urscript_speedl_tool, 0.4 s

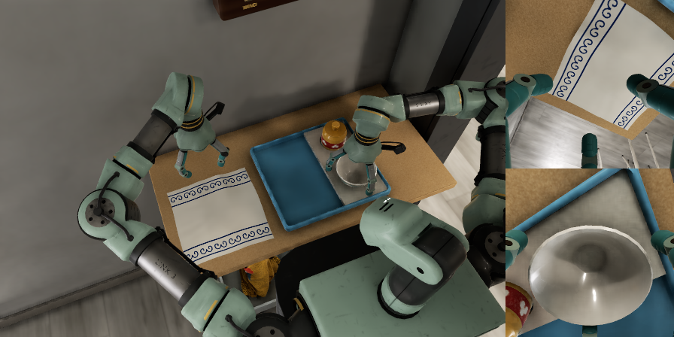R 236 953 606, -1 100 0, -64 -1 -77, 128, tips 0 -73 146, 62 36 147, -62 36 147. L -172 836 574, 0 100 0, 99 0 -17, 81, tips 0 48 147, 42 -24 147, -42 -24 147. Base. Camera 1006, -4 84 54, 100 5 0

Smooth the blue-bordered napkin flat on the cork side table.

speedl(in_tool([0.001, 0.000, -0.024, 0.00, 0.00, 0.00]), a=5) # right
rq_move(17) # right
set_thumb([0.000, 0.000, 0.000]) # right
set_index([0.004, 0.002, 0.000]) # right
set_middle([0.000, 0.000, 0.000]) # right
speedl(in_tool([0.000, 0.000, 0.000, 0.00, 0.00, 0.00]), a=5) # left
rq_move(109) # left
set_thumb([0.000, 0.000, 0.000]) # left
set_index([0.000, 0.000, 0.000]) # left
set_middle([0.000, 0.000, 0.000]) # left
set_base([0.000, 0.000, 0.000])
